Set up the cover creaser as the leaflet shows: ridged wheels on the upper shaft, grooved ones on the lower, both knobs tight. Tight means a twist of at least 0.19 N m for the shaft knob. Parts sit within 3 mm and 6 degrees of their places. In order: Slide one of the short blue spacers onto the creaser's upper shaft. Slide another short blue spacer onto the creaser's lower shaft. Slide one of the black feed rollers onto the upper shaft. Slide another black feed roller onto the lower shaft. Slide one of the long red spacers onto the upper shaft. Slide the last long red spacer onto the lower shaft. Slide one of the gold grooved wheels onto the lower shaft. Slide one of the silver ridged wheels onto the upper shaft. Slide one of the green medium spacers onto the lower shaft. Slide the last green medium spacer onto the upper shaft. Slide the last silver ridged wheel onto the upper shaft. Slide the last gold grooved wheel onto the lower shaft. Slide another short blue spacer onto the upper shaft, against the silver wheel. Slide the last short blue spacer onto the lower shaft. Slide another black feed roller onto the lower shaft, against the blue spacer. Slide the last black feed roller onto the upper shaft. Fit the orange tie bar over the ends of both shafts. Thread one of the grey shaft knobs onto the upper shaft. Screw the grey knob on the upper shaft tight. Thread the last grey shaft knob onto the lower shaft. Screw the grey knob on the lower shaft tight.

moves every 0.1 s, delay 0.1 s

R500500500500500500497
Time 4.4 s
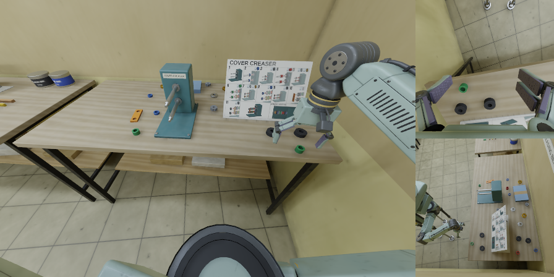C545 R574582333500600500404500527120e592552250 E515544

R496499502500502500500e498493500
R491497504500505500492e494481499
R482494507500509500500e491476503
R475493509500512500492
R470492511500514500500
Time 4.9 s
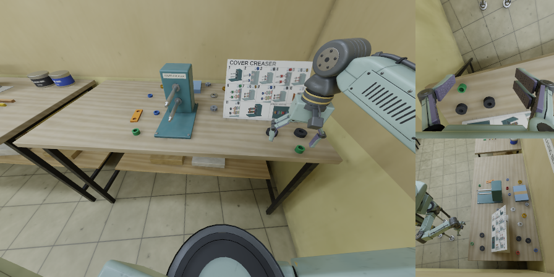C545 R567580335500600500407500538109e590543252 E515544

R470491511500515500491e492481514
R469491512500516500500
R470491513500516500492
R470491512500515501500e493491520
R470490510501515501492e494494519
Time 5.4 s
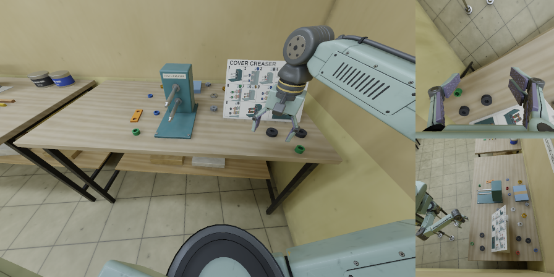C545 R552576341500600499421501561095e585535260 E515544

R470490509501515500500e494495520
R469490510500515500492e494499525
R469491511500515501500e494501527
R469491512500516501492e493503529
R470491511500515500500e491499526
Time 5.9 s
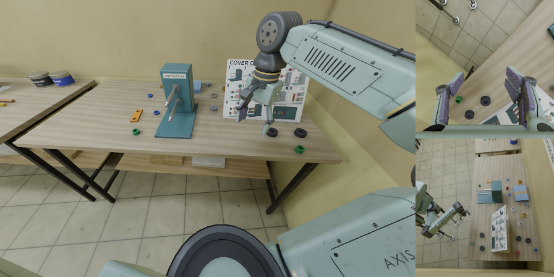C545 R536571347500600500441500581080e582534273 E515544

R469491511500515500491e488496525
R470491511500515500500e487493523
R470491511500516500495e488499527
R475493509500513500500e490502523
R483495506500509501500
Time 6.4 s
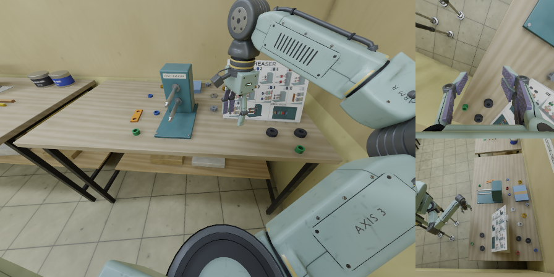C545 R520566352500600499465501594070e576533286 E515544

R491497504
R497498501501502500500
R499500500
hold
hold
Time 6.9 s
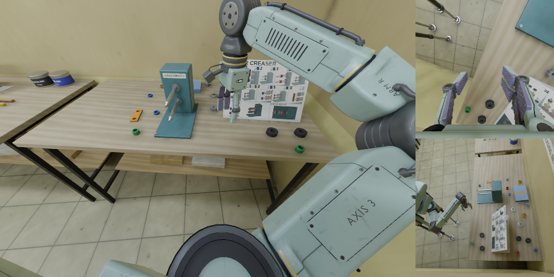C545 R519565353500600500468500595070e574532287 E515544

E509502
E533506
E566512
E601518
E627522
E642525
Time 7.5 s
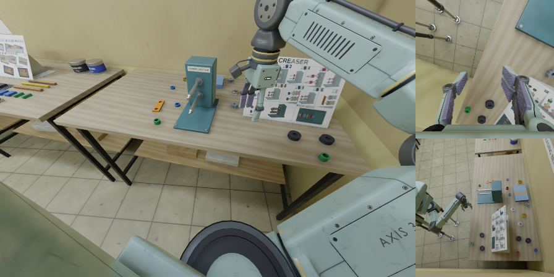C548 R558564341500600500502500600070e588531260 E535548

E641525
E625522
E595517
E557510
hold
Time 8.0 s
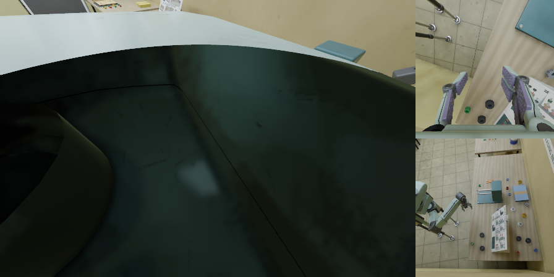C554 R608562294500600500557500582070e589529210 E568554

hold
hold
hold
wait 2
E498497
E482479
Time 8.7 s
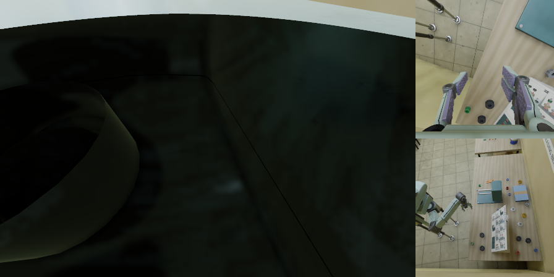C554 R611562287500600500561500579070e587529205 E571554

E459452
E438428
E434424
E451443
hold
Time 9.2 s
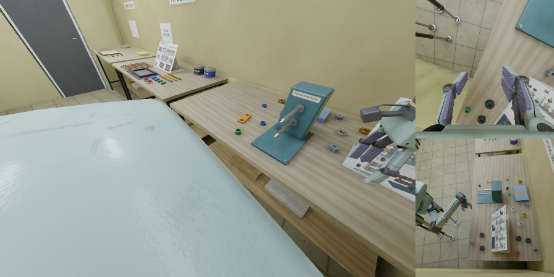C537 R594567310500600500539500592070e592534224 E557537

hold
hold
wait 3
E499500
E488501
E464503
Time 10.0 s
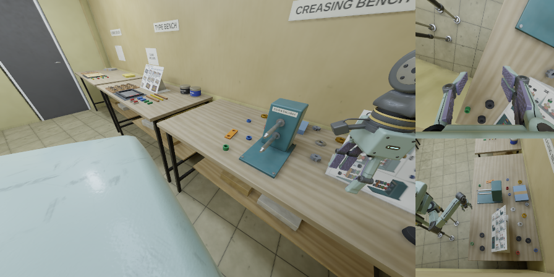C535 R590568314500600500535500594070e593535228 E554535

E430506
E396508
E369511
E353512
E348513
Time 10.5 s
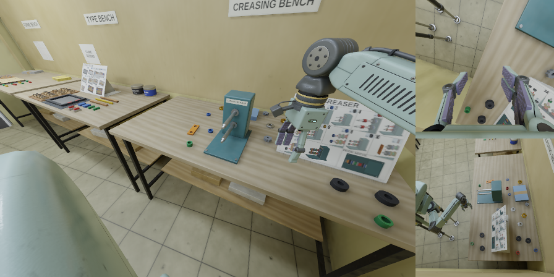C537 R547568344500600500492500600070e585535267 E530537

E358512
E378511
E410508
E446505
hold
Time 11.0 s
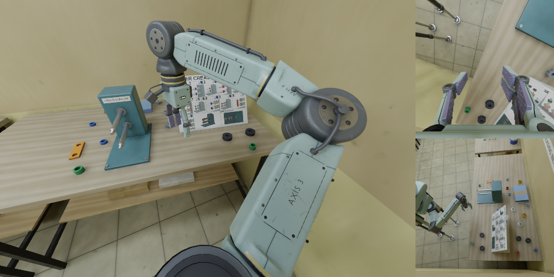C540 R469567349500600500433500574070e546533311 E492540

hold
hold
hold
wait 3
B500502499
B499506498
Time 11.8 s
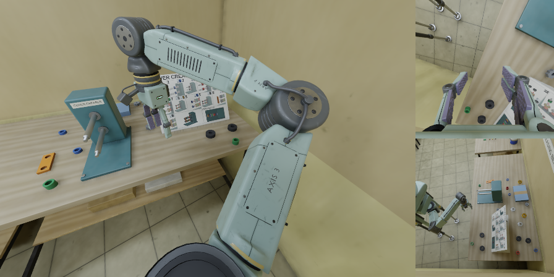C540 R462566347500600500429500570070e541533314 E488540

B498510497
B498514496
B497517494
B497521493
B496524492
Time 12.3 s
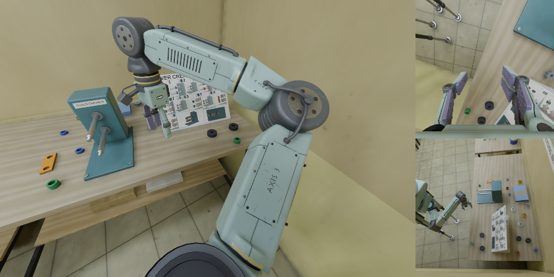C540 R462566347500600500429500570070e541533313 E488540

B496529491
B495531490
B495534489
B495537487
B495540486
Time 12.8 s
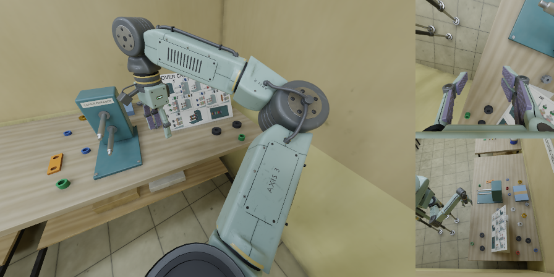C540 R462566347500600500429500570070e541533314 E488540

B494541486
B493543486
B493544486
B494546485
B494546485
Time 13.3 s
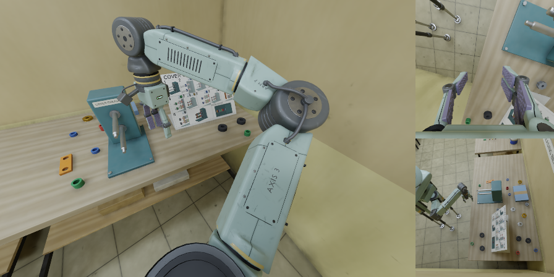C540 R462566347500600500429500570070e541533314 E488540

B493546484
B493547484
B493548484
B493547485
B493546485
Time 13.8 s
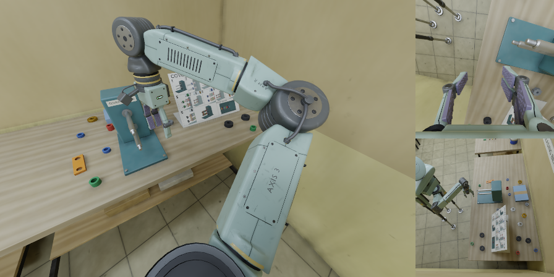C540 R462566347500600500429500570070e542533314 E488540

B494545485
B494543486
B494541486
B494539487
B495537488
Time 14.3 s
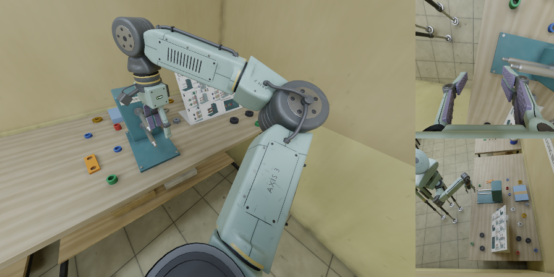C540 R462566347500600500429500570070e540533313 E488540

B495535488
B495532489
B495529490
B496526492
B497522493
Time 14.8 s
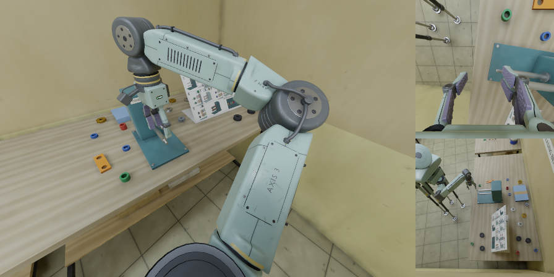C540 R462566347500600500429500570070e540533313 E488540

B497518494
B498515495
B498511496
B499507498
hold
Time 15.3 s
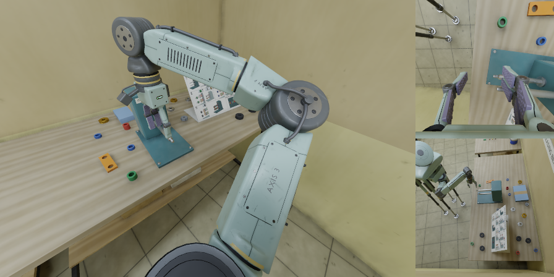C540 R462566347500600500429500570070e541533314 E488540

B500503499
B501506498
B501511497
B502516497
B502520495
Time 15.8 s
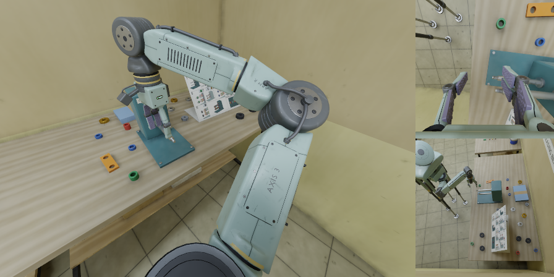C540 R462566347500600500429500570070e540533314 E488540

B503525494
B503528493
B504533492
B504536491
B505539490
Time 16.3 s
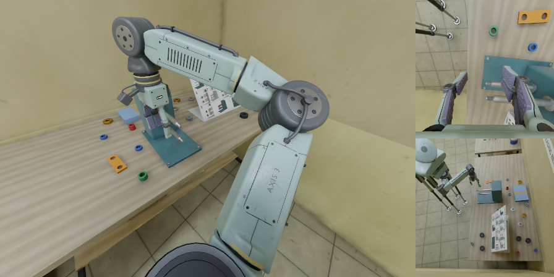C540 R462566347500600500429500570070e540533313 E488540

B505541490
B505543490
B505544490
B506546489
B506546488
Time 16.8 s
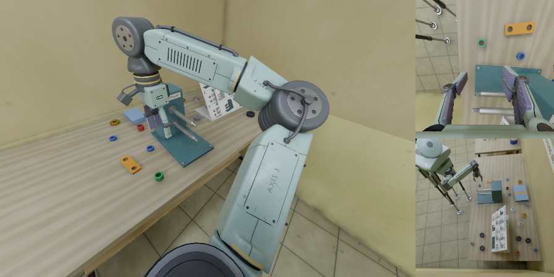C540 R462566347500600500429500570070e539533314 E488540

B506546488
B505546489
B505544489
B505544489
B505541490
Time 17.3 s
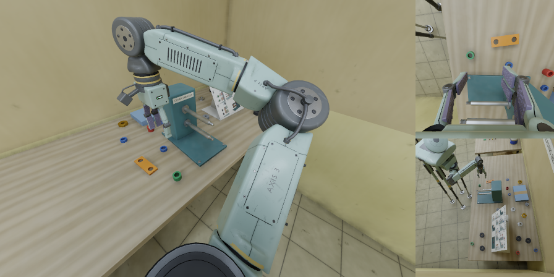C540 R462566347500600500429500570070e540533313 E488540

B505539491
B504536491
B504533492
B503528493
B503524494
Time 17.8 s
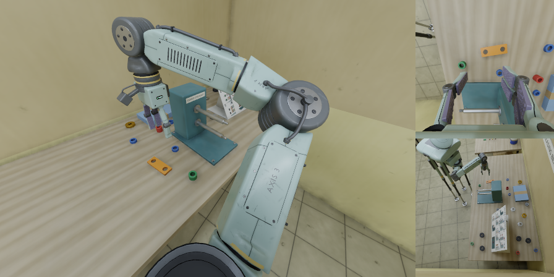C540 R462566347500600500429500570070e542533314 E488540

B502521495
B502516496
B501511497
B501506498
hold
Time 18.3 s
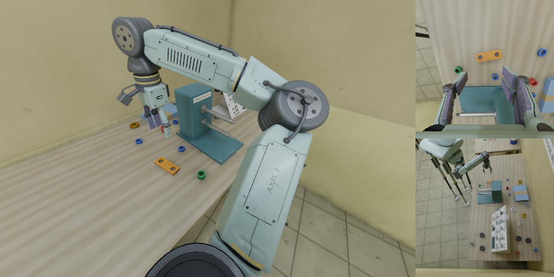C540 R462566347500600500429500570070e541533314 E488540

hold
hold
R502507505500500500503
R503514511500500500496
R506523519
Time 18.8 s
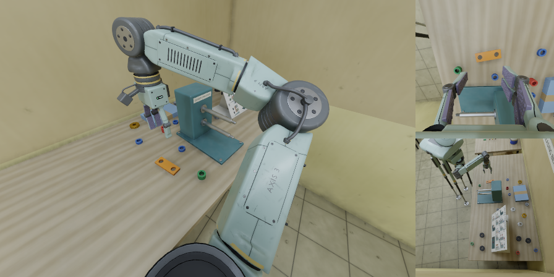C540 R463569349500600500429500570072e542535315 E488540

R507528523500499500490
R507533526
R507534526500499500497e503517508
R507533525
R508532525501499500496
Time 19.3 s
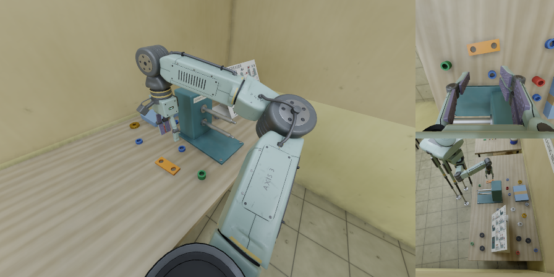C540 R466584360500600499428501569059e543544319 E488540

R508532524
R508531524
R506524519
R504516512e500506502
R502507505
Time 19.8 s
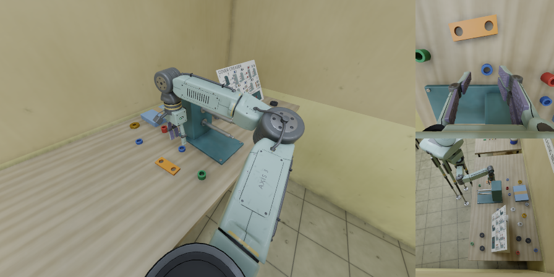C540 R470599372500600500427500569056e543552322 E488540

hold
hold
hold
R499519503500500500494
R499536505
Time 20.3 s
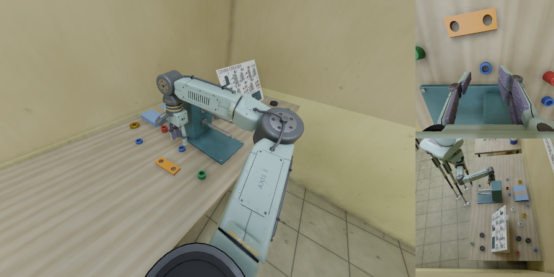C540 R470604373500600500427500569054e544553323 E488540

R499533504
R499513501
hold
hold
hold
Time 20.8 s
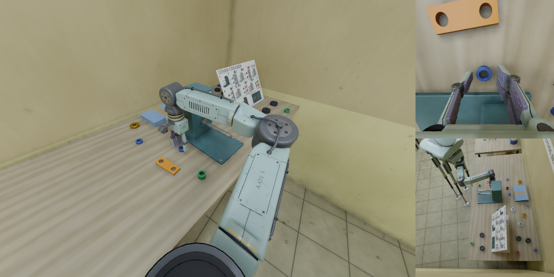C540 R469610374500600500427500569049e544557323 E488540

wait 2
R500501500
R500502500
R500504500
R500505500
R500506500e501499499
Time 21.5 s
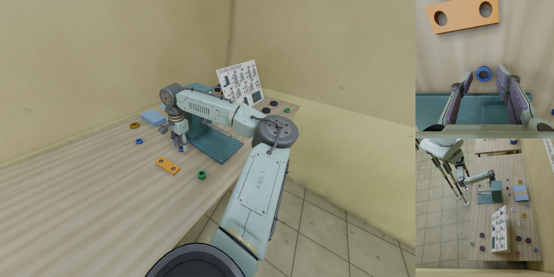C540 R469611374500600500427500569049e544558324 E488540

R500506500
R500505499
R500505499
hold
R500502500
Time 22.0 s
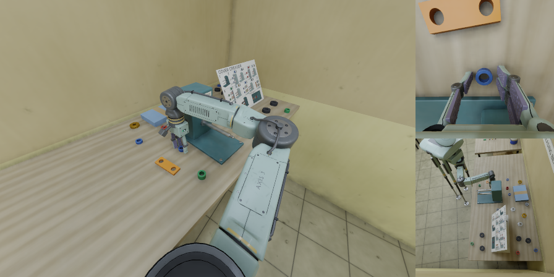C540 R469613373500600500427500569050e545558323 E488540

hold
hold
hold
R500500500500500500472
hold
hold
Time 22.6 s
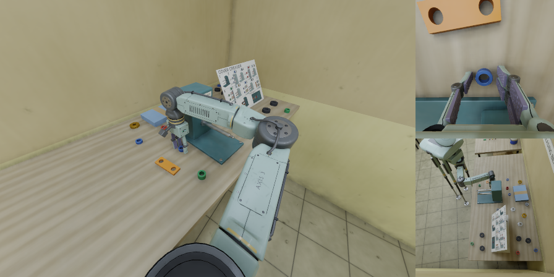C540 R469614373500600500427500569046e545558323 E488540

hold
hold
hold
hold
hold
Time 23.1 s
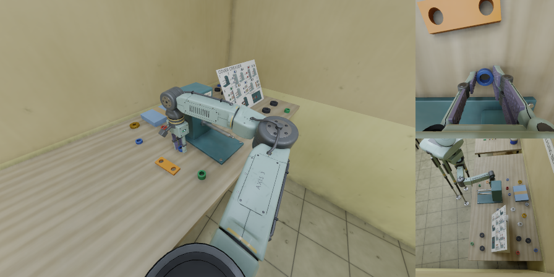C540 R469613373500600500427500569032e545558323 E488540

hold
hold
R501490500
R501479500
R501467499
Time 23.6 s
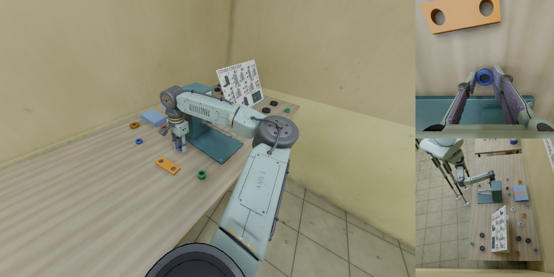C540 R470610373500600500427500569032e544557323 E488540

R502461497500501501500e499481495
R505464493500503504500
R509471489499506508500
R512481484499508512500
R514487482499510514500
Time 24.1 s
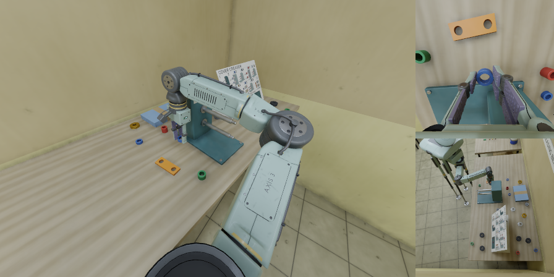C540 R474594368487599501434491575032e551553317 E488540

R514489481499510514500
R514488482499510514500e532512473
R514489483499509514500
R515489483499510515500
R515489482499510515500
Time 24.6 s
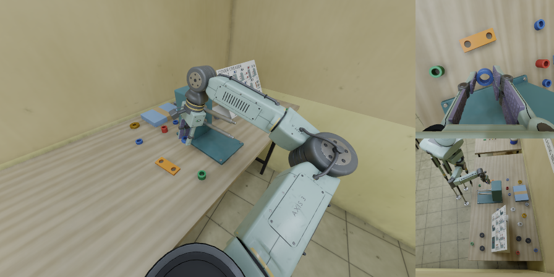C540 R480588360466594504451478584032e568560303 E488540

R515489483499510514500
R515489483499509514500e522518469
R515489484499509514500
R516490486499509514500
R517492488499509514500
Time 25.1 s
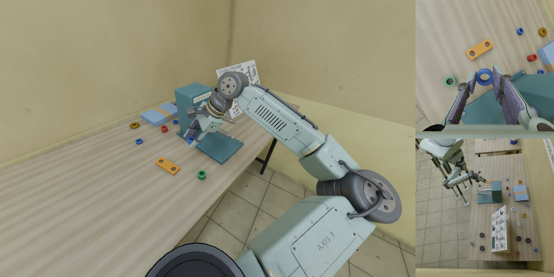C540 R488582351444582511473470591032e580571287 E488540

R518494491499510514500
R518494492499509514500
R519495494499509514500
R520497495499509514500
R520497497499510514500
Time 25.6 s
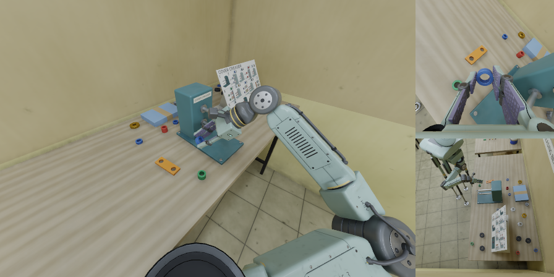C540 R499579347427565522499467594032e585586271 E488540

R520497498499510514500e503527470
R521498499500510514500
R521498499500509513500
R521498498499509514500
R520498498499510514500
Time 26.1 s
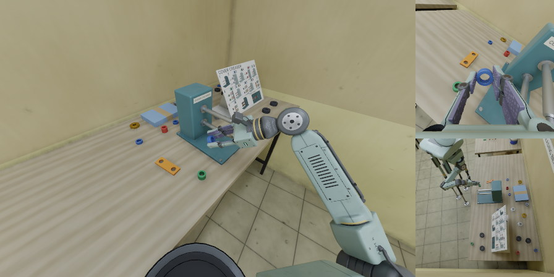C540 R508578346419548534521470593032e585601257 E488540

R521498498499510514500
R521498498500510513500
R521497498500510514500
R521497499499510514500e490524478
R522498499499509514500
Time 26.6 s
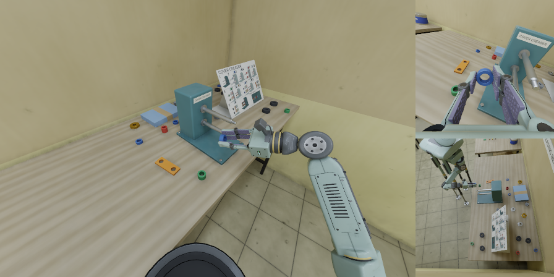C540 R519577345417527549544480587032e580616245 E488540

R522498501500509513500
R523498508500510514500
R524498517499510514500
R526500527499509513500e494511504
R525501534499509512500
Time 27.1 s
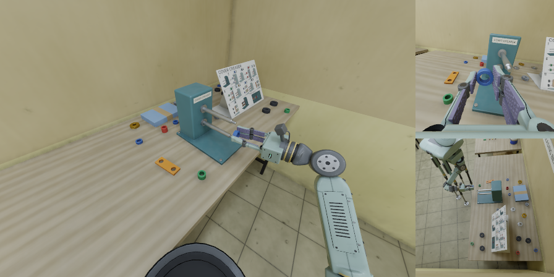C540 R532576352422508562561493579032e575625241 E488540

R519502530500507510500
R513502521500505507500
R507501510
hold
R499500500500501500500
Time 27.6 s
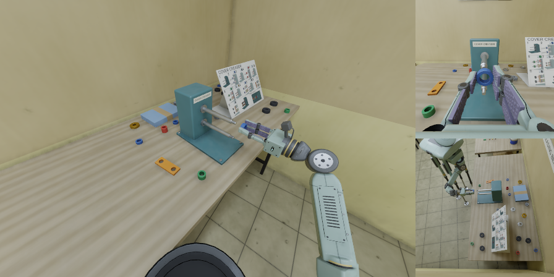C540 R538577361426500567567500574032e574627245 E488540

R499500500
hold
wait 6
R499499500
R497499501
R495499502
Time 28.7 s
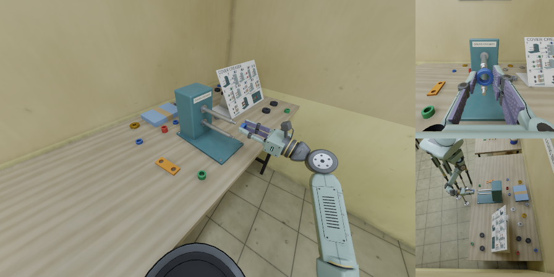C540 R537577361426500568568500574032e574627245 E488540

R495499503
R495499503
R495499503
R496499503
R496499503
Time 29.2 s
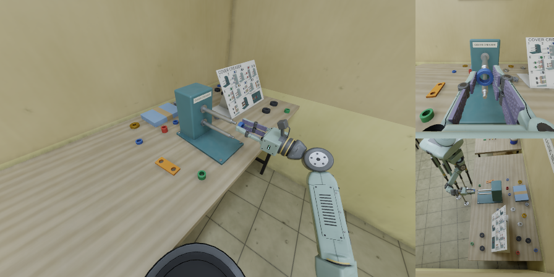C540 R535576362426500568568500574032e574627246 E488540

R496499504
R495500504e502497501
R496500504
R496500503
R496499503
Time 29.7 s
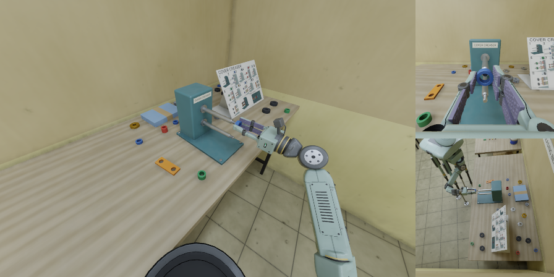C540 R533576364426500568568500574032e575626248 E488540

R495499504
R495500504
R495501504
R496500504
R496500504
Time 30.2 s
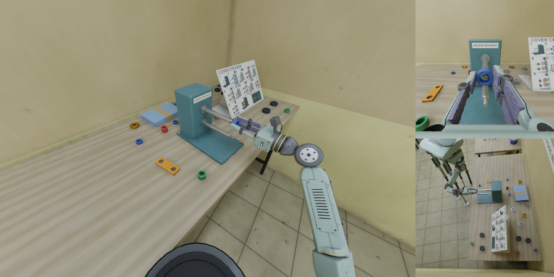C540 R530576366426500568568500574032e575625249 E488540

R496500504
R495500504
R495500504
R495500504
R495500504
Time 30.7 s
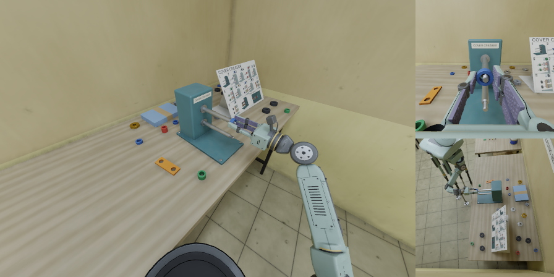C540 R528576368427500568568500573032e576625251 E488540

R494500504
R495500504
R495500504
R495500503
R496500502
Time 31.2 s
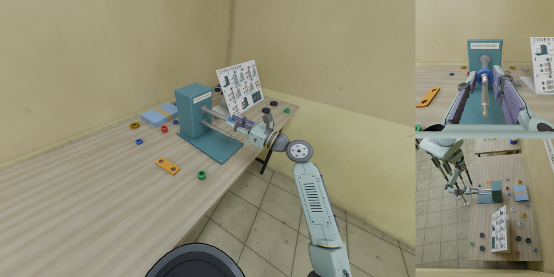C540 R526576371426500568568500574032e576624253 E488540

hold
hold
hold
R498500500
R496500501
R495500503
